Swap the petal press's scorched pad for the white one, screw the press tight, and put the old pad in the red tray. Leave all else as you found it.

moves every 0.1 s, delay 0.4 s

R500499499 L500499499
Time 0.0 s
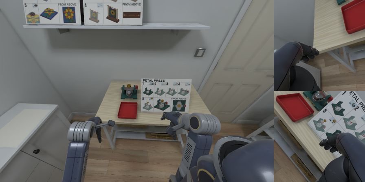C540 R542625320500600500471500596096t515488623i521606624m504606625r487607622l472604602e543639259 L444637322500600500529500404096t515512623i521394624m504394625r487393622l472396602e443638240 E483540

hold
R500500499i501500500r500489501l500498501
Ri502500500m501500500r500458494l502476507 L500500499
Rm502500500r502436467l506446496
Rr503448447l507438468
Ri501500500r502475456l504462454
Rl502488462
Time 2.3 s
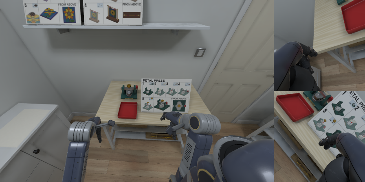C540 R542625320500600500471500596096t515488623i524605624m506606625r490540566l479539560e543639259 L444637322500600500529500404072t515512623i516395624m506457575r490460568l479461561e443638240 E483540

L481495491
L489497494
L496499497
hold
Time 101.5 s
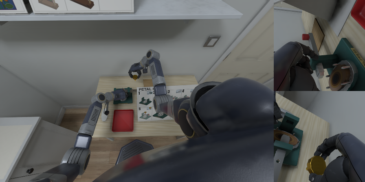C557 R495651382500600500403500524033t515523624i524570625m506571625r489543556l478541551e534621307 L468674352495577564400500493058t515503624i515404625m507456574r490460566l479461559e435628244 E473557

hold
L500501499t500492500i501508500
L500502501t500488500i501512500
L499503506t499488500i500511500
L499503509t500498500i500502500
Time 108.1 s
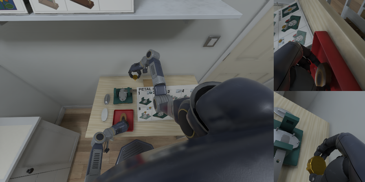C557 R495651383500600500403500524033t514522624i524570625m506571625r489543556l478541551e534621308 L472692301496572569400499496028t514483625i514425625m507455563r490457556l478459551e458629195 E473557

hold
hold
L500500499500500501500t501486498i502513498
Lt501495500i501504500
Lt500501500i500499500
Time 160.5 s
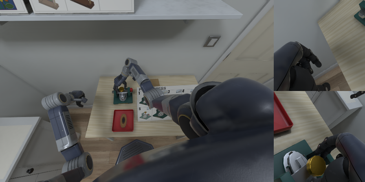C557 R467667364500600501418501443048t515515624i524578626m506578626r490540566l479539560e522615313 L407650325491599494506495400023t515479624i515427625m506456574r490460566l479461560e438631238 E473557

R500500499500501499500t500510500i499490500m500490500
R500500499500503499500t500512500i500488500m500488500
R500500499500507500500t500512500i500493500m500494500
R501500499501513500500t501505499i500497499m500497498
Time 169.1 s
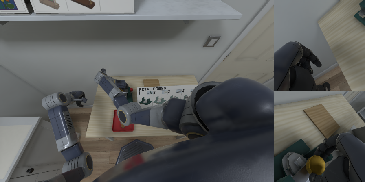C557 R468667364499600501592500540033t515522624i524571625m506570625r490543556l478542551e491610290 L407650325492599494506495400023t515479624i515427625m506456574r490460566l479461560e438631238 E473557

R500500499500453500500t500497500i500504500m500504500
R501500498500446500500t500494500i500506500m500507500r500498504l500499503
R501499498500446500500t500495500
R500499498500447500500t500498500i499503500m500503500r500498507l501498506
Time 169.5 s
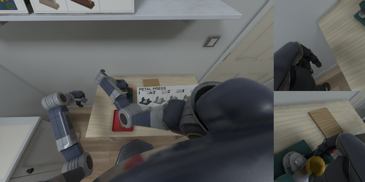C557 R468667365499600500586501551037t515519624i525572625m506571625r490543556l478542551e493613287 L407650325492599494506495400023t515479624i515427625m506456574r490460566l479461560e438631238 E473557

R500499499500448500500r500500504l500499503
R500500500500448500500t500501500r500500504l500500503e532510506
R500500500500448501500l500500502e531506516
R500500499500448501500r500500502e525502523
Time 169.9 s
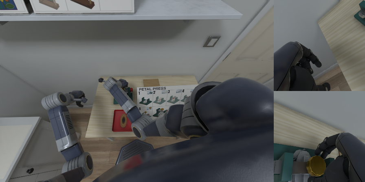C557 R467668364500600499527501596048t515515624i525578625m506578625r490542559l478541553e509626277 L407650325492599494506495400023t515479624i515427625m506456574r490460566l479461560e438631238 E473557

R500499499500448501500r500500502e518497530
R501500499499448501500l501500501
R501500500499447501500r500499501
R500499500499446501500r500499501
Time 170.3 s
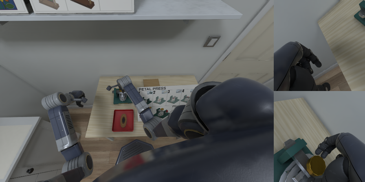C557 R467668364501600499452501587049t515515624i524578625m506579625r490541564l478540557e523631279 L407650325492599494506495400023t515479624i515427625m506456574r490460566l479461560e438631238 E473557

R501499500499446500500l500499501
R501498499499446500500
R501498499499447501500
R502498499499462501500
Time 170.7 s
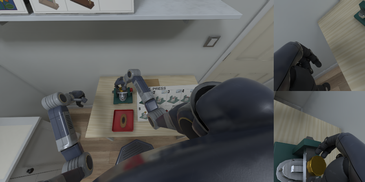C557 R467668364501600500404501528049t515515624i524578625m506578625r490541565l479540558e526628292 L407650325491599494506495400023t515479624i515427625m506456574r490460566l479461560e438631238 E473557

R502497499500484500500
R501498498500496500500
hold
R501499499
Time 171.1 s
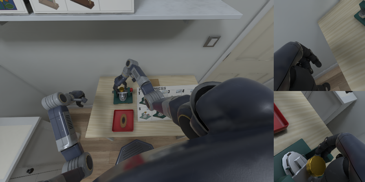C557 R467668364501600501414501449049t515515624i524578625m506578625r490540566l478539559e521615313 L407650325491599494506495400023t515479624i515427625m506456574r490460566l479461560e438631238 E473557

Rt500501500i500499500
R500500500500501500500t500509500i500491500m500491500
R500500499500502500500t500512500i500488500m500488500
R500499498500504500500t500512500i500489500m500489500
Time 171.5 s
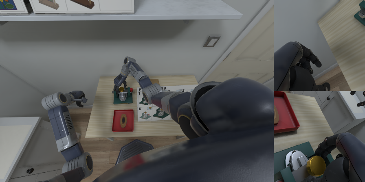C557 R467667364500600500423500437049t515515624i524578625m506578625r490540566l478539559e520611317 L407650325491599494506495400023t515479624i515427625m506456574r490460566l479461560e438631238 E473557

R501499498500508500500t501507498i500498499m500500499r500500499
R501500498500522500500t502519495i499493498m500496497r500500497l501501498
R501500499500540500500t504530490i498488496m500490495
R500499498500551500500t505530490i498486496m500488495r500500497l501501497
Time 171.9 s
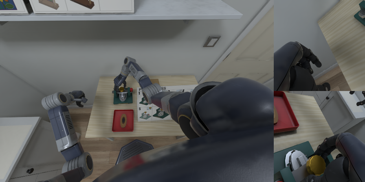C557 R467668364500600500422500438037t515520625i524572626m506572625r490540566l478539559e520611316 L407650325491599494506495400023t515479624i515427625m506456574r490460566l479461560e438631238 E473557

R500499498500555500500t505531490i498483496m500485496r500500497
R499499498500555500500l500500498
R499499498501553500500r500500497l500500498
R499499498501552500500m499486495l500500498e498511464
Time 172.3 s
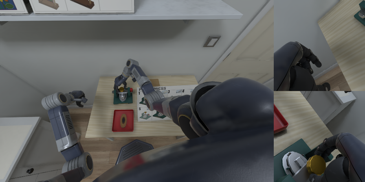C557 R467668364501600500405500468034t514522624i524572625m506571624r490540564l479540558e523619307 L407650325491599494506495400023t515479624i515427625m506456574r490460566l479461560e438631237 E473557

R499499499500552500500r500501497l500501498e486505468
R499499499500551499500e478500474
R499500499500551499500t506531489r500501498l500501498e472496481
R499500499500551499500
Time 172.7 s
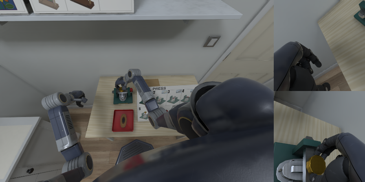C557 R467668364500600499412501547033t514523624i525571625m507571625r490540561l479540555e528629288 L407650325491599494506495400023t515479624i515427625m506456574r490460566l479461560e438631238 E473557

R499500499500552499500r500501498l500501498
R499500499500554499500
R499500499500555499500
R499500499500555499500r500501499
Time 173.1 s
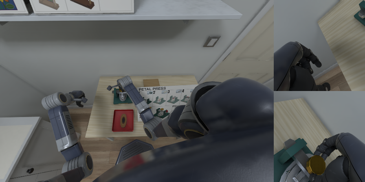C557 R467668364500600499470501595033t514523624i525571625m506570625r490541558l478541553e520630277 L407650325491599494506495400023t515479624i515427625m506456574r490460566l479461560e438631238 E473557

R500500499500555499500
R500500500500548499500
R500499500499527499500
hold
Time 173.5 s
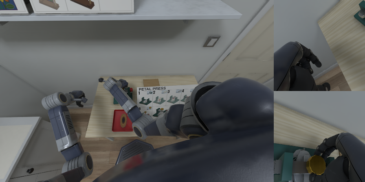C557 R467668364499600499547501588033t515523624i525571625m506570625r490542556l478542551e505624280 L407650325491599494506495400023t515479624i515427625m506456574r490460566l479461560e438631239 E473557

hold
R502499499500500500500
hold
hold
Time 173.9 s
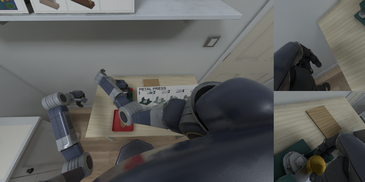C557 R467668364500600500591500542033t514523624i525571626m505570625r490542556l478542551e492611291 L407650325491599494506495400023t515479624i515427625m506456574r490460566l479461560e438631238 E473557

hold
Rt506531490i497483495
hold
hold
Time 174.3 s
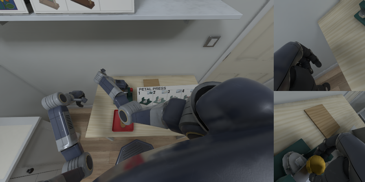C557 R467668364500600500591500541033t515523624i525571626m505570625r490542556l478542551e492611291 L407650325492599494506495400023t515479624i515427625m506456574r490460566l479461560e438631238 E473557

hold
hold
R501499500500499500500t503520495i498490497m500492497
R500500500500497500500t500503500i500498500m500499500
R500499500500492500500t500499500i500501500m500501500
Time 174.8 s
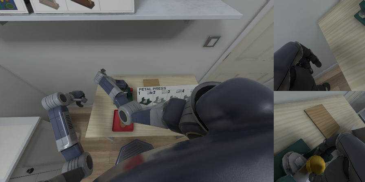C557 R467668364500600500591500541033t516522624i524571625m505570625r490542556l478542551e492611291 L407650325491599494506495400023t515479624i515427625m506456574r490460566l479461560e438631238 E473557

R500499500500484501500t500498500i500502500m500503500
R500501499500466501500t500497500i500503500m500503500
R501501499500450500500t500494500i500506500m500506500r500499502l500499501
R501499498500443500500m501507500r500497503l500500503
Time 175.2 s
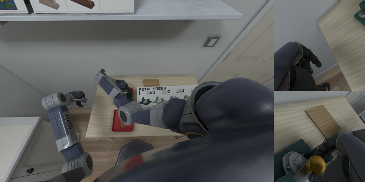C557 R467668364500600500590500544035t515521624i524572626m505571625r490542556l478542551e492611291 L407650325491599494506495400023t515479624i515427625m506456574r490460566l479461560e438631238 E473557

R501498498500442500500t500497500m501505500r500499506l500499504
R502499499500442500500m501501500r500499504l501498506
R501500500500444501500e540513502
R501500500500445501500r500500502l500500502e538508513
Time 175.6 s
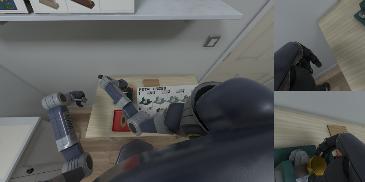C557 R467668364500600499552501586045t515516625i524576626m505576625r490542557l478542552e502621282 L407650325492599494506495400023t515479624i515427625m506456574r490460566l479461560e438631238 E473557

R501500499500446501500t500501500r500500502l500500502e531503520
R500500499500447501500r500500502e524498528
R501500500500447501500r500500502e516494535
R503500500499446501500r500500502
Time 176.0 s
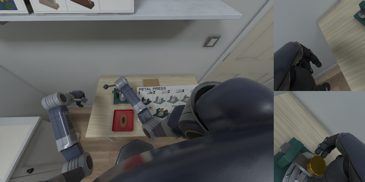C557 R467668364501600499469501595049t515515625i524578626m506579625r490540562l478540558e520630278 L407650325492599494506495400023t515479624i515427625m506456574r490460566l479461560e438631238 E473557

R502500500499444501500r500500502l501499501
R501499500499442500500
R501499500499441500500
R502498500499455501500
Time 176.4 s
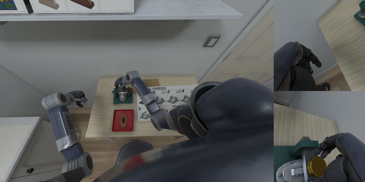C557 R467668364501600500410501543048t515515625i524579626m506578625r490540564l478540559e530630288 L407650325491599494506495400023t515479624i515427625m506456574r490460566l479461560e438631238 E473557

R502497499499478501500
R502498498
hold
hold
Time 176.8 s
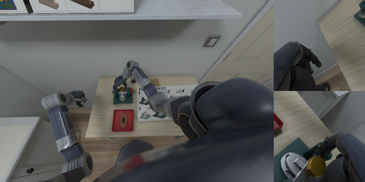C557 R467668364501600501408501461048t515515625i524579626m506578625r490540566l479539560e527619309 L407650325491599494506495400023t515479624i515427625m506456574r490460566l479461560e438631238 E473557

hold
R501500500500501500500t500504500i500495500m500496500
R501499499500503500500t500512500i500488500m500489500
R501499499500507500500t500512500i500488500m500489500
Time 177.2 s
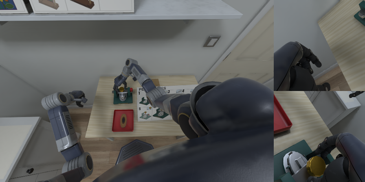C557 R467668364500600500413500451048t515515625i524579626m506578625r490540566l479539560e525615314 L407650325491599494506495400023t515479624i515427625m506456574r490460566l479461560e438631238 E473557

R501499499500513500500t500503500i499498500m500499500l500500499
R500500499500531499500t501514496i499495498m500497498r500500498l500500498
R500500499500549499500t503525492i498490496m499491496r500500497l500500497
R501500498500556500500t504530490i498486496m499487495l501500497
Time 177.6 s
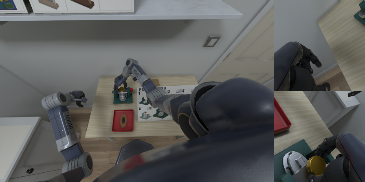C557 R467668364500600500411500454036t515520625i524572626m506572625r490540566l479539560e526615313 L407650325491599494506495400023t515479624i515427625m506456574r490460566l479461560e438631238 E473557

R499499498500557501500r500500497
R498499498501555500500t504529490i498483496m500485495r500500497l501501497e494514457
R499499499501553500500e483508461
R499499499501552500500r500500497l500500498e478503469
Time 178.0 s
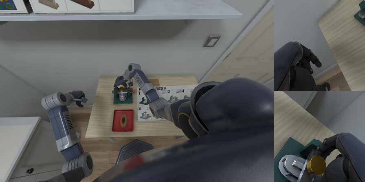C557 R467668364501600499400501506034t514523624i524572625m506572625r490540564l479539558e529624302 L407650325491599494506495400023t515479624i515427625m506456574r490460566l479461560e438631238 E473557

R500499500501551499500t505530490r500500497l500500498e474499477
R500499500500552499500e465494483
R500499499500553500500e460489491
R500500499500554499500r499501499l500501499
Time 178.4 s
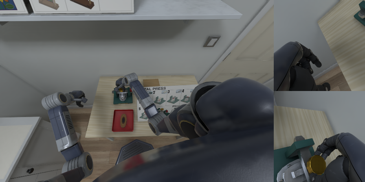C557 R467668364500600499437501577033t514523624i524571625m506571624r491540560l479540555e528631283 L407650325491599494506495400023t515479624i515427625m506456574r490460566l479461560e438631238 E473557

R500500499500557499500
R500500499500558499500
R500500499500557499500m500487496r500501499l500501499
R500500500500553499500
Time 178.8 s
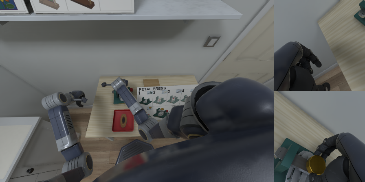C557 R467668364499600499510501600033t515523624i524571625m506571624r491540558l479540553e515629276 L407650325491599494506495400023t515479624i515427625m506456574r490460566l479461560e438631238 E473557

R501499500500534499500
R501499499r500502499l500501499
R501499499499502500500
hold
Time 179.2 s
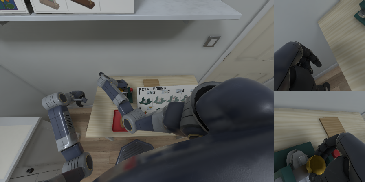C557 R467668365499600500581501558033t515523624i524571625m506571624r490541557l478541552e497617284 L407650325491599494506495400023t515479624i515427625m506456574r490460566l479461560e438631239 E473557

hold
R501499499500499500500t504525493i498487497m499489497
R501499499500497500500t501510498i499495499m500496499
R501499500500492500500t500499500i500501500m500501500
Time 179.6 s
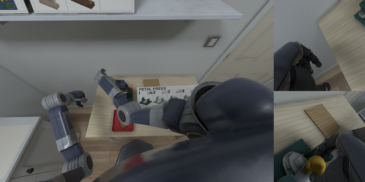C557 R467668364500600500591500540033t514523624i524571625m506571625r490543556l478542551e491610290 L407650325491599494506495400023t515479624i515427625m506456574r490460566l479461560e438631238 E473557

R501499500500484500500t500498500i500502500m501502500
R501500499500466501500t500497500i500503500m500503500
R501500499500450500500t500497500i500504500m500504500
R502500499500443500500t500493500i500505500m500506500r500499502l500499501e541532472
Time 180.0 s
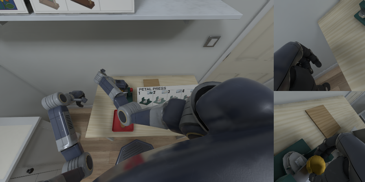C557 R467668364500600500590500544034t515522624i524571625m506571625r490543556l478542551e491610290 L407650325492599494506495400023t515479624i515427625m506456574r490460566l479461560e438631238 E473557

R501499499500442500500t500495500m500504500r500498506l501497503
R501499499500443500500t500498500r500499505l500498504
R501499500500444501500r500499503l501498506e541514504
R501499500500445501500r500498504e540510515
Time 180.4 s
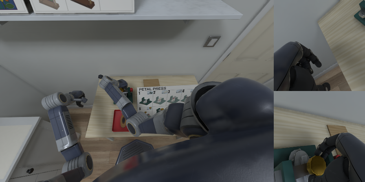C557 R467668364500600499552501586042t515518624i524575625m506575625r490543556l478542551e501621281 L407650325492599494506495400023t515479624i515427625m506456574r490460566l479461560e438631238 E473557

R501501499500446501500l501500504e532504522
R500500499500447501500l500500502e524499529
R501500499499447501500r500500502l500500502e516494535
R502501499499446501500
